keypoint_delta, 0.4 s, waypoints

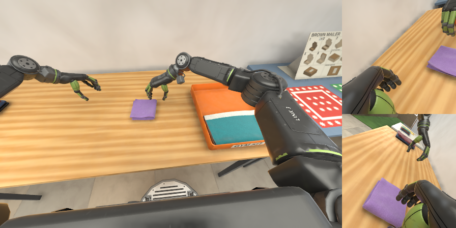R -72 421 439, -14 99 -8, -99 -14 2, 55, tips 15 12 125, 21 81 126, 4 82 125, -13 81 121, -27 82 111. L -400 393 440, 23 97 -6, -44 5 -90, 62, tips 15 -9 125, 21 -85 126, 4 -85 125, -13 -86 122, -27 -84 110. Base. Head -5 52. Camera 526, 0 79 61, 100 0 0

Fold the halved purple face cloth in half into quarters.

R484501504497500496506503508t500502500i500499500m500498500r500500500l499500498 L500500500t500500500i500500500m500500500r500500500l499496498 B500500500
